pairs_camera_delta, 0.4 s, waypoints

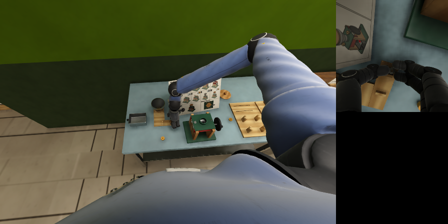R 42 84 1003, 0 54 84, 33 80 -51, 7, tips 0 -17 158, 15 10 159, -15 15 160. Base. Camera 889, 0 -54 -84

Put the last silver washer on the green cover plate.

position x=+0 y=-5 z=-7 grip=-3 thumb thumb_x=+0 thumb_y=+2 thumb_z=-1 index index_x=+0 index_y=+0 index_z=+1 middle middle_x=+0 middle_y=-3 middle_z=-1 | base forward=+0 left=+0 turn_left=+0.0
